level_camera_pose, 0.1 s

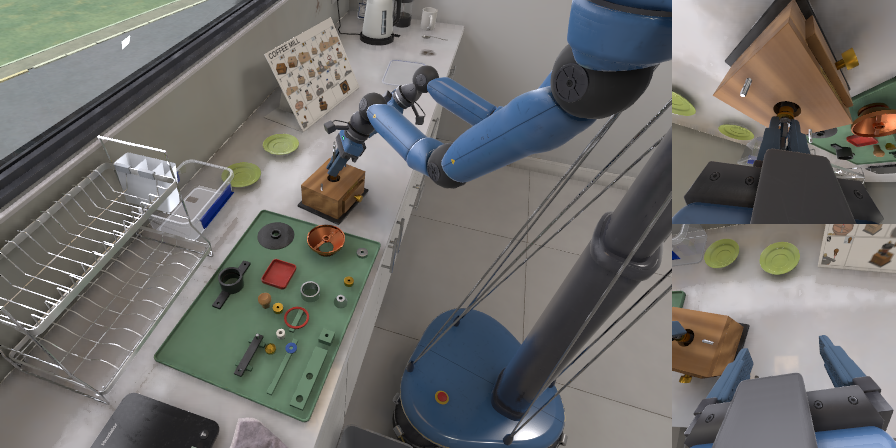R 120 735 1171, -64 75 13, 20 0 98, 94. L -3 769 979, -48 88 -7, 16 1 -99, 15. Base. Camera 1737, 1 71 70, 100 -1 0
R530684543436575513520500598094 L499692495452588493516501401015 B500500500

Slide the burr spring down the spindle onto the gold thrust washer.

L499693495453588493515500401027
